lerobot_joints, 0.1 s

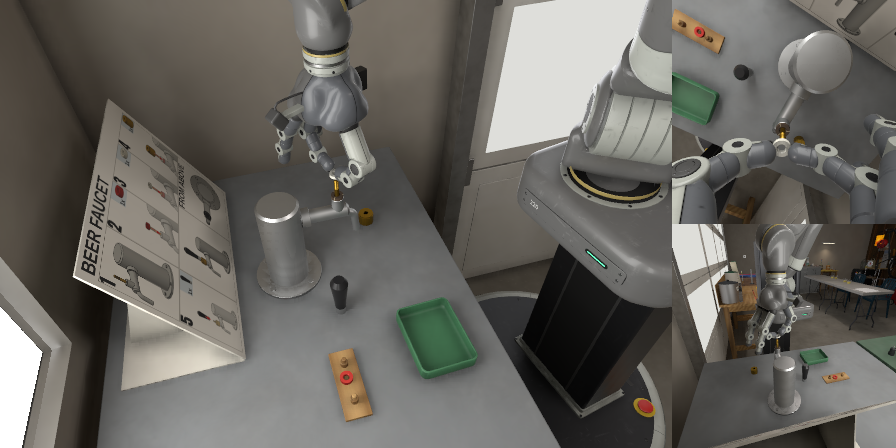R joints -44 27 -85 120 11 72 -2, 433 -194 212, 0 0 -100, 27 -96 0, 11, tips 0 -20 159, 30 95 176, 0 14 161, -30 94 176. Torso joints 679. Camera 647 355 678, -25 -67 -70, -91 41 -6
{"j1.pos": -44.3, "j2.pos": 27.0, "j3.pos": -85.3, "j4.pos": 120.2, "j5.pos": 11.3, "j6.pos": 71.8, "j7.pos": -2.2, "grip.pos": 7, "thumb_x.pos": 0.0, "thumb_y.pos": -20.4, "thumb_z.pos": 158.5, "index_x.pos": 30.3, "index_y.pos": 95.1, "index_z.pos": 175.8, "middle_x.pos": 0.0, "middle_y.pos": 14.3, "middle_z.pos": 160.6, "ring_x.pos": -30.3, "ring_y.pos": 94.0, "ring_z.pos": 176.0, "t1.pos": 679.3}

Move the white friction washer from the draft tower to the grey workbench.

{"j1.pos": -44.7, "j2.pos": 26.6, "j3.pos": -85.9, "j4.pos": 119.4, "j5.pos": 10.1, "j6.pos": 73.0, "j7.pos": -2.1, "grip.pos": 0, "thumb_x.pos": 0.0, "thumb_y.pos": -13.4, "thumb_z.pos": 154.5, "index_x.pos": 30.3, "index_y.pos": 95.0, "index_z.pos": 175.9, "middle_x.pos": 0.0, "middle_y.pos": 3.4, "middle_z.pos": 155.1, "ring_x.pos": -30.3, "ring_y.pos": 94.1, "ring_z.pos": 175.9, "t1.pos": 679.3}
